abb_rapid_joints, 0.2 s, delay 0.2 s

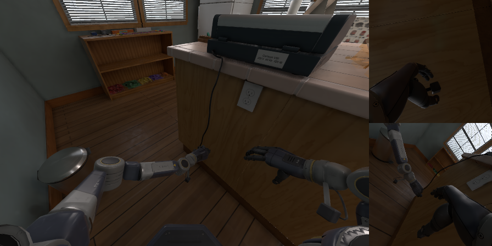R joints 107 45 -65 129 88 -87 -36, 346 -282 627, 28 8 -96, 69 68 26, 96, tips 15 -12 123, 21 105 124, 4 106 125, -12 107 121, -28 105 102. L joints 9 55 -106 61 -40 -23 45, 597 -101 391, 87 -1 -49, -1 100 -5, 49, tips 15 -15 124, 24 -79 125, 6 -79 125, -10 -40 66, -22 -39 60. Torso joints 185. Base. Head 0 41. Camera 116 -1 1054, 75 0 -66, 0 -100 0
T_ROB_R: MoveAbsJ [106.6,44.9,-64.6,129.0,88.5,-86.6,-35.8], vmax, fine, tool0;
T_ROB_R: g_MoveTo 96.0;
T_ROB_R: Set_thumb [15.3,-12.0,123.0];
T_ROB_R: Set_index [21.4,105.4,124.1];
T_ROB_R: Set_middle [4.0,106.4,125.4];
T_ROB_R: Set_ring [-12.4,106.9,121.5];
T_ROB_R: Set_little [-28.0,104.6,102.1];
T_ROB_L: MoveAbsJ [8.5,55.1,-106.4,61.1,-40.3,-22.5,44.9], vmax, fine, tool0;
T_ROB_L: g_MoveTo 49.3;
T_ROB_L: Set_thumb [15.1,-14.7,124.4];
T_ROB_L: Set_index [23.8,-79.1,125.2];
T_ROB_L: Set_middle [6.1,-78.9,125.3];
T_ROB_L: Set_ring [-9.6,-40.3,65.9];
T_ROB_L: Set_little [-21.6,-39.0,59.5];
Set_torso [184.7];
Set_base [0.0,0.0,0.0];
Set_head [0.1,41.3];

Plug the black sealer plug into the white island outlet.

T_ROB_R: Set_thumb [15.1,-11.8,123.0];
T_ROB_R: Set_middle [4.1,106.5,125.5];
T_ROB_R: Set_little [-27.9,104.7,102.2];
T_ROB_L: MoveAbsJ [7.0,53.5,-103.0,56.3,-45.6,-19.1,48.1], vmax, fine, tool0;
T_ROB_L: g_MoveTo 49.5;
T_ROB_L: Set_thumb [15.3,-14.6,124.3];
T_ROB_L: Set_index [24.1,-79.2,125.3];
T_ROB_L: Set_middle [6.1,-79.1,125.4];
T_ROB_L: Set_ring [-9.8,-39.7,65.1];
T_ROB_L: Set_little [-21.0,-38.9,58.9];
Set_head [0.0,41.3];
